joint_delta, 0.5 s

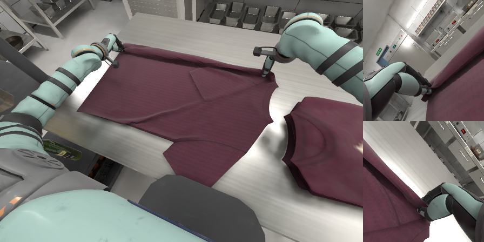R joints 81 35 -60 76 80 -93 84, 635 -76 22, -18 0 -98, 98 0 -18, 0, tips 13 37 102, 17 49 105, 5 48 105. L joints 17 64 -3 87 36 -27 43, 607 531 27, 55 9 -83, -82 -14 -56, 0, tips 12 -33 106, 18 -43 106, 3 -39 106. Torso joints 179. Base. Head 22 52. Camera 167 30 454, 39 23 -89, 37 -93 -8

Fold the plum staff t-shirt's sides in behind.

R522464510398548492435513t499489502i501504500m499505500 L501505500502505498501501t500500498i500497499m501494499 B500500500
